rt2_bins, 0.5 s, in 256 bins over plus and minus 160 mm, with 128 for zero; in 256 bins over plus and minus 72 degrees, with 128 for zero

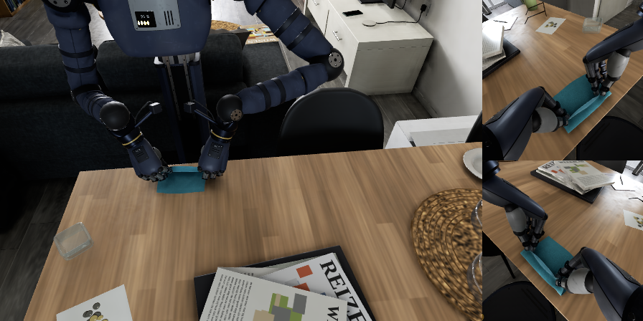R 332 -25 26, -37 26 -89, 91 30 -29, 0, tips 15 41 125, 21 51 126, 4 49 126, -12 47 122, -28 49 109. L 339 82 27, -37 -26 -89, -91 29 30, 0, tips 11 -42 125, 20 -50 125, 4 -50 126, -13 -47 121, -27 -49 110. Camera 985 172 722, -69 3 -72, 7 100 -3

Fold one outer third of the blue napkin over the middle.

0 131 127 127 128 133 128 255 128 128 128 128 128 128 128 128 128 128 128 128 128 128 128 130 127 127 128 133 128 255 128 128 128 128 128 128 128 129 128 128 128 128 128 128 128
